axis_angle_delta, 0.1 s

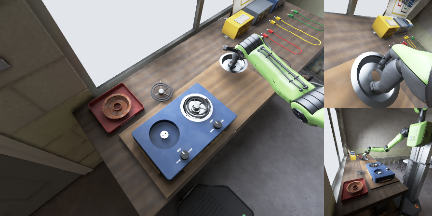R 554 -536 72, 0 0 -100, 41 -91 0, 22, tips 16 22 124, 15 72 125, 6 45 63, -10 43 56. Base. Camera 354 116 696, 36 -31 -88, -67 -74 -2

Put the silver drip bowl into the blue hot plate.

position: 0.1 0.0 2.7; rotation: 0.01 0.01 -1.00 2.5; gripper: 0.7; thumb: 0.2 2.7 -0.8; index: 0.4 -2.6 -0.8; middle: 0.0 -0.1 0.1; ring: 0.0 -0.1 0.0
